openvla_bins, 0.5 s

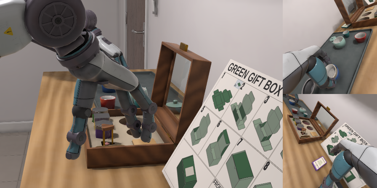R -56 78 715, -2 97 25, 74 -16 65, 119, tips 21 -14 152, 30 130 154, 6 130 155. L -126 -64 1650, 0 97 24, -94 -8 34, 57, tips 21 -18 153, 30 -95 155, 6 -95 154. Base. Camera 423, 1 -97 -26

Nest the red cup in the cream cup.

128 128 128 128 128 128 255 128 128 128 128 128 128 128 128 128 128 128 128 128 128 128 148 128 133 128 128 121 128 128 122 128 128 128 128
